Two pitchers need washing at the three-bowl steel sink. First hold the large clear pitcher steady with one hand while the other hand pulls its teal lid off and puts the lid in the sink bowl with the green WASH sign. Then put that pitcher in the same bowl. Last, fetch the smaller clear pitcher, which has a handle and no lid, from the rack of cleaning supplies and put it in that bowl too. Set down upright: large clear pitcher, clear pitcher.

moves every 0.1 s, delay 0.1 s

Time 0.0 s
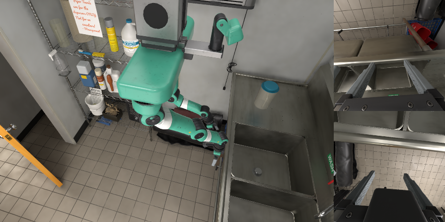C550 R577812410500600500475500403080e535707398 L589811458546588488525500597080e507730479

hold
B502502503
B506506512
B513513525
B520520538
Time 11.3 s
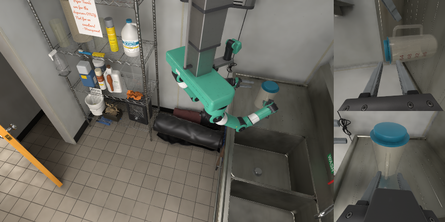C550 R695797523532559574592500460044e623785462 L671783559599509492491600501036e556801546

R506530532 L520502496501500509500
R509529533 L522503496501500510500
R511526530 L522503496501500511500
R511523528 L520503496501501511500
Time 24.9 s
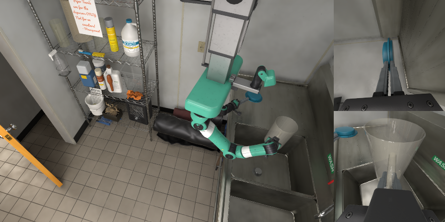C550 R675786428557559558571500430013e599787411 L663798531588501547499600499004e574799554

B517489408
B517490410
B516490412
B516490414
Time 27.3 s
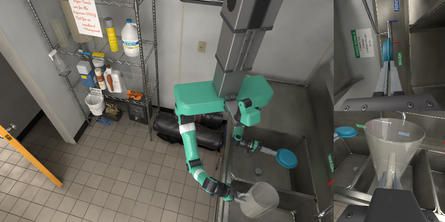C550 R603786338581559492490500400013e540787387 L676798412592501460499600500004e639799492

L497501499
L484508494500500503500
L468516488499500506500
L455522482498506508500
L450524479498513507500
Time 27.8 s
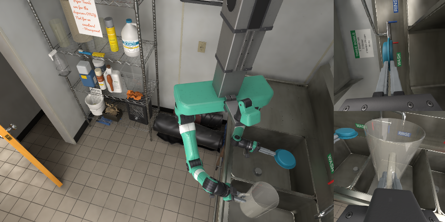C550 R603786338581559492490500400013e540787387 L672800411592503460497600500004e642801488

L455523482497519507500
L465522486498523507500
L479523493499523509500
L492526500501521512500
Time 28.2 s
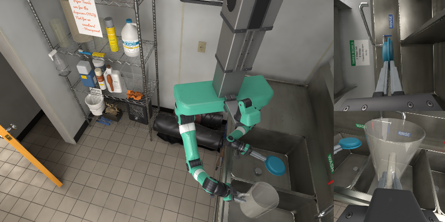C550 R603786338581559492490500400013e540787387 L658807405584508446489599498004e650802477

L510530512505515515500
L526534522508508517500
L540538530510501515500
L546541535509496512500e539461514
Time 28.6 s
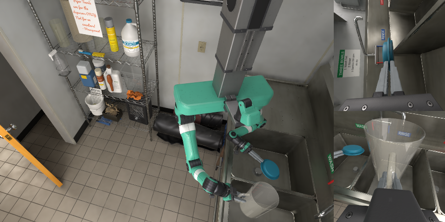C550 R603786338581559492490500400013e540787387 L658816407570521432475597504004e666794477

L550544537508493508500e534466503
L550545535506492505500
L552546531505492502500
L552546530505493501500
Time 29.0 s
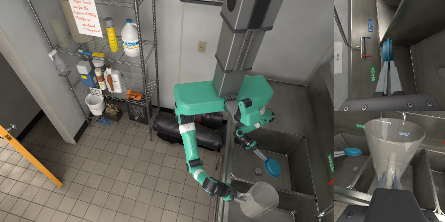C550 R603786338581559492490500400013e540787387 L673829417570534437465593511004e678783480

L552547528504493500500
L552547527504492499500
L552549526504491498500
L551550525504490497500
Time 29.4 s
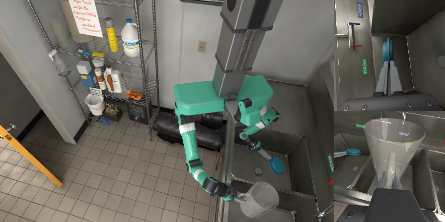C550 R603786338581559492490500400013e540787387 L689844426574537444464592512004e682779477

L549551525504488496500
L545553526503487496500
L537553527503486495500
L528552527502485495500
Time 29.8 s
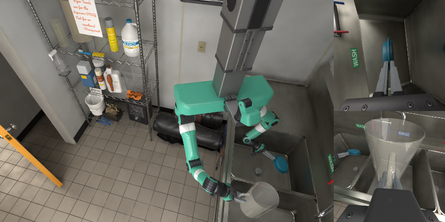C550 R603786338581559492490500400013e540787387 L704859434581535453466593512004e679785471

L518548526502487495500
L511544524501488496500
L506537523502490497500
L503530521502492498500
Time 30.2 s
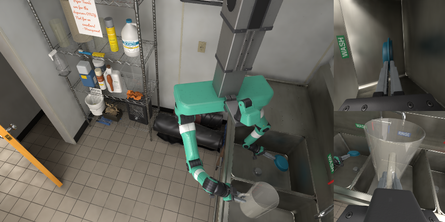C550 R603786338580559492490500400013e540787387 L712873441588531464470595509004e666797467

L500520515
hold
hold
hold
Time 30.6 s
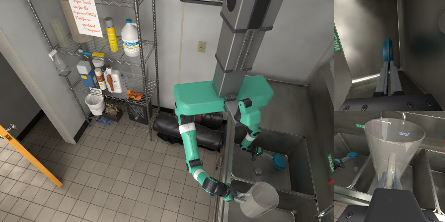C550 R603786338581559492490500400013e540787387 L713882447591529472472596508004e653804465

hold
L500500500500500499500
L500500500
hold
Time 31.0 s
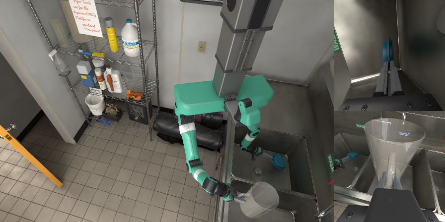C550 R603786338581559492490500400013e540787387 L713883448591530473471595508004e653804465

hold
hold
R500500500
R500504500e500505500 L500505500e503504501
R500512500e500513500 L500513500e503512501
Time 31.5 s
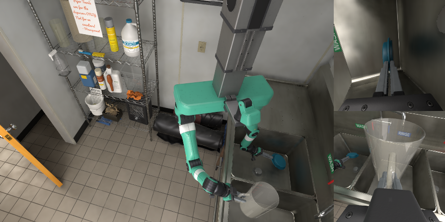C550 R603786338581559492490500400013e540787387 L713883448592529473472596508004e651805464

R500522500e500522500 L500523500e500522500
R500530500e500529501 L500531500e490532497
R500535500e499532502 L500536499e479538493
R500535500e499533502 L500536499e480538494
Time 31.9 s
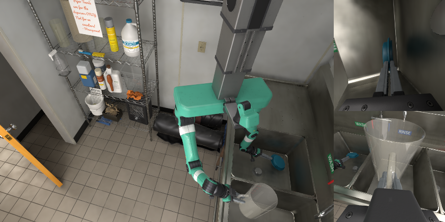C550 R603791338581559492491500400013e540792387 L713888448592529473472596508004e651810464

R500532500e500531501 L500533500e494533498
R500525500e500528498 L500526500e519523506
R500515500
L501507500
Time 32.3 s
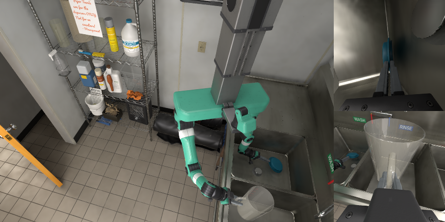C550 R603801338581559492490500400013e540802387 L713898448592529473472596508004e648821463

hold
hold
hold
hold
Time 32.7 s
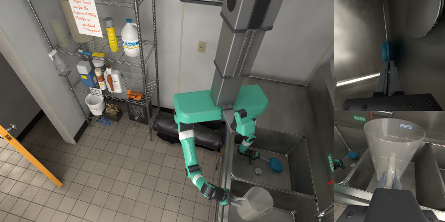C550 R603803338581559492490500400013e540804387 L713900448592529473472596508004e651823464

L500501500500500501518
hold
hold
hold
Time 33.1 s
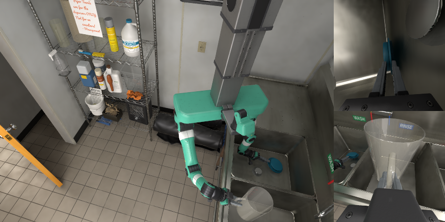C550 R603804338581559492490500400013e540805387 L713901448592529473472596508021e652823464

L500499500500500500522
hold
hold
hold
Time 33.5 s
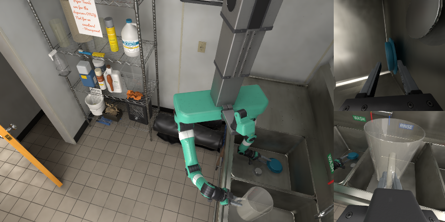C550 R603804338581559492490500400013e540805387 L713900448592530473472596508044e652822465

hold
L494500501
L487500503
L486500504
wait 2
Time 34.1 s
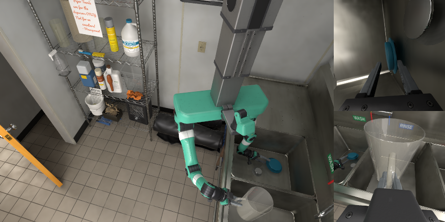C550 R603804338581559492490500400013e540805387 L711900448592530473472596508044e652822466

hold
hold
hold
hold
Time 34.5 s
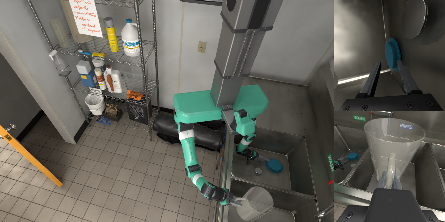C550 R603804338581559492490500400013e540805387 L709900449592529473472596508044e652822467

hold
L501501500
hold
hold
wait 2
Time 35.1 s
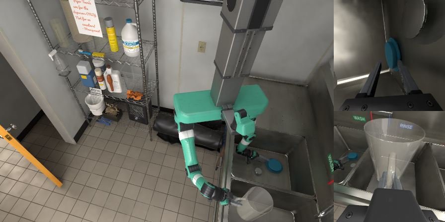C550 R603804338581559492490500400013e540805387 L709901449592530473472596508044e651822467

R500498500 L500498500
R500492500e500492500 L500492500e499493500
R500483500e500483500 L500483500e498484500
R500472499e500473499 L500473500e501474500
R500466499e501468498 L500467499e507467503
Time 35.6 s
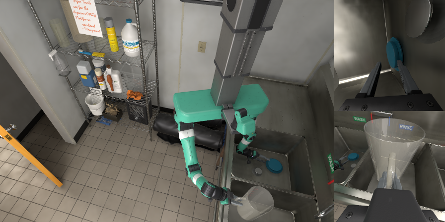C550 R603801338581559492490500400013e540803387 L709898449592529473472596508044e652821467

R500464499e501467497 L500464500e510465504
R501465500e501468498 L501465500e508466503
R500469500e500470500 L500470500e499470500
R500478500e499476503 L500478499e488479495
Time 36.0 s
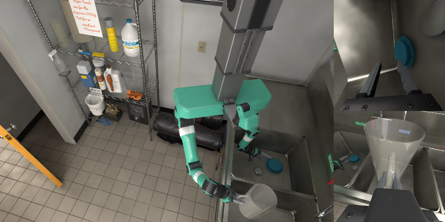C550 R603790338580559492490500400013e540793386 L709887449592530473472596508044e654810468

Le487488495
hold
hold
hold
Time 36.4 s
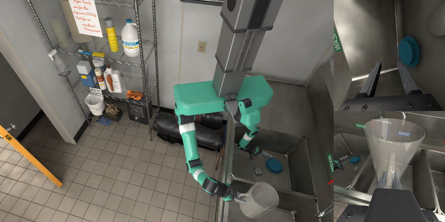C550 R603786338581559492490500400013e540787387 L709883449592529473472596508044e651805466

hold
L502486489502506497500
L504472478504512495505
L503456471507516493500
L501446469508518493503
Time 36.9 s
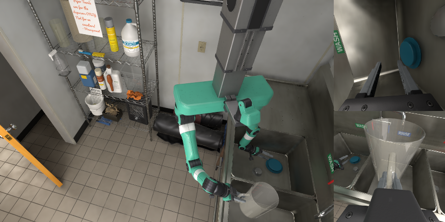C550 R603786338581559492490500400013e540787387 L709880447591528469474596511044e655803468

L492439471509518492500
L485434472509518492500
L477432472509518491500
L471433472508517490500
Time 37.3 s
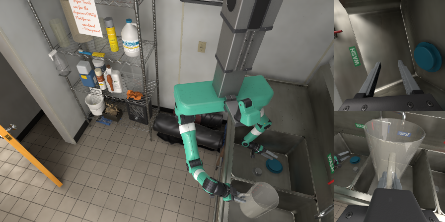C550 R603786338581559492490500400013e540787387 L709866439586526457482596523047e672791473

R500499500 L465435471507516489500
L461436471506515488500
L459437470504515487506
L458438470503514486504
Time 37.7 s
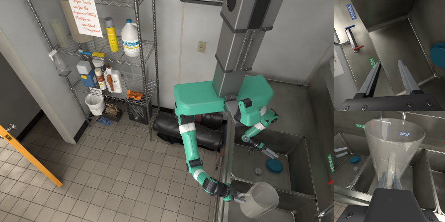C550 R603786338581559492490500400013e540787387 L698844429579523444497594535047e680781478

L456440470502513484500
L455441470502511483500
L454441470501509482500
L453441471501508481500
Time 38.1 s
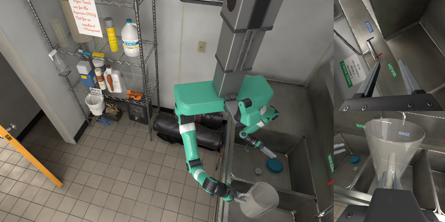C550 R603786338581559492490500400013e540787387 L685826420574515434516591538051e681779481

L453441472501507480500
L453441474502505478503e480525492
L453442476502503477500
L455443478503501476504
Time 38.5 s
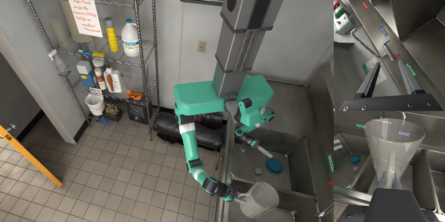C550 R603786338581559492490500400013e540787387 L671808412570502429536585538051e676785482

L457446480503498475500
L460448483503497474500
L466449484503495474500
L471451486502494474503
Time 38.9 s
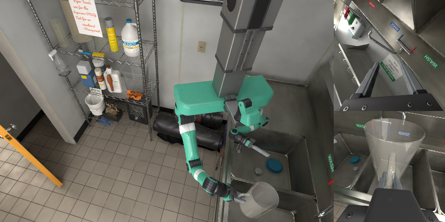C550 R603786338581559492490500400013e540787387 L658791405569488429555572542055e666794477

L476452487502492474500
L480454489501491474500
L485455491500491474500
L489457493499491474500
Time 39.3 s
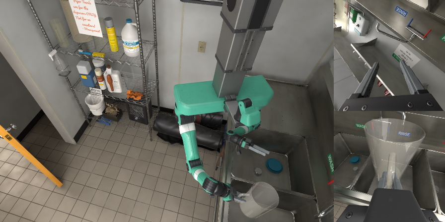C550 R603786338581559492490500400013e540787387 L650777401569472434569554549058e655801476

L492459495498490475500
L494461496498490475506
L496463497497490476500
L498465499498490475503
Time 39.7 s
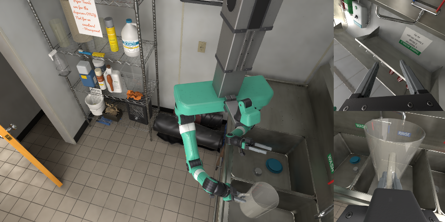C550 R603786338581559492490500400013e540787387 L647764399566453441575536556058e646804478

L499467500498490476500
L499470501499490475500
L499473501500490476500
L499477502501490476500
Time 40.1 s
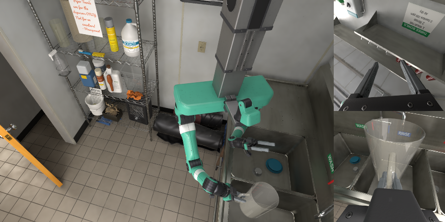C550 R603786338581559492490500400013e540787387 L647753399558436449575517564061e640804481

L500481502503490476500
L501485501504490476503
L503489500506489477500
L504493499508489478504
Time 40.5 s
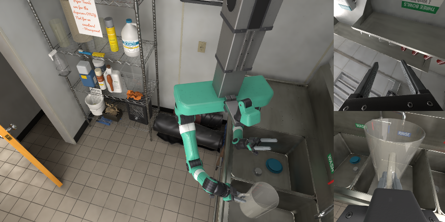C550 R603786338581559492490500400013e540787387 L647746399545424453570497572061e632804486

L506497498510488479500
L508501497511488480500
L511504497513487482500
L513507497514486483500
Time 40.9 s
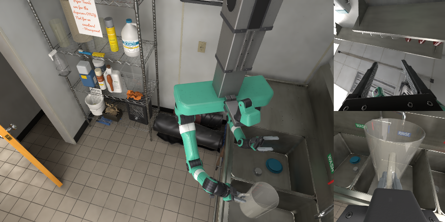C550 R603786338581559492490500400013e540787387 L648744399532419451557475578065e621803489

L514509497515486484500
L515510497515486484503
L514511497515486485500
L514513496516486485500
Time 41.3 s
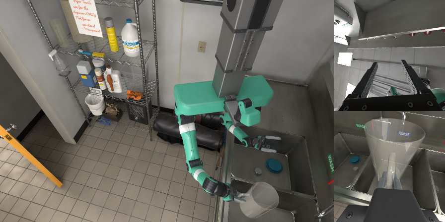C550 R603786338581559492490500400013e540787387 L652746398526421444541457580065e608802487

L511514495516487485500
L509517493517488484500
L507520491518490484500
L506524490520491485500
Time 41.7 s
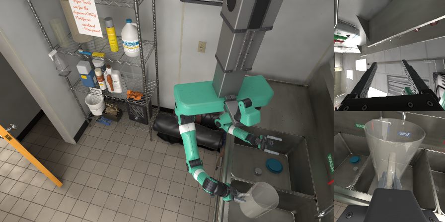C550 R603786338581559492490500400013e540787387 L656750397523427435521439576068e600802480

L505528490521493486505
L504532491522493487503
L503536493522493488500
L502540496523493489500
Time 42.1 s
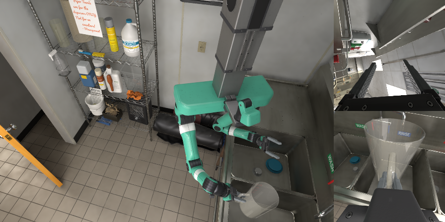C550 R603786338581559492490500400013e540787387 L658758394518440422501421561073e594802473

L500542502523493489500
L498542506521493490500
L497531506515494493500
L498519504509497496500
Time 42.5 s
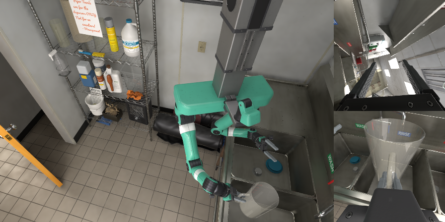C550 R603786338581559492490500400013e540787387 L658771394519458411487409540071e588801464

hold
L500502500
hold
hold
